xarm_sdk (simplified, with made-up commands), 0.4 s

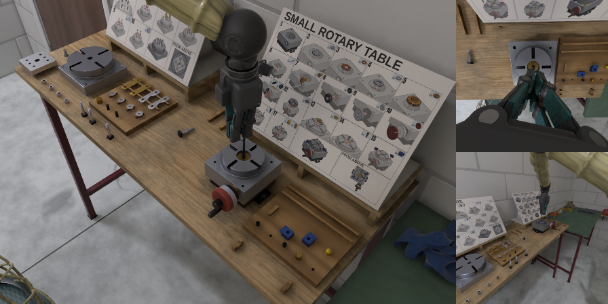R 700 -535 1041, 0 0 -100, -38 -92 0, 4. Base. Camera 181 -946 1650, 53 45 -71, 65 -76 0
arm.set_servo_cartesian([700.1, -534.9, 1041.1, -179.9, -0.1, -22.4])
arm.set_gripper_position(30)
base.move(0.0, 0.0, 0.0)

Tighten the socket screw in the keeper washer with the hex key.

arm.set_servo_cartesian([701.3, -532.4, 1039.7, -179.7, 0.3, -33.4])
arm.set_gripper_position(0)
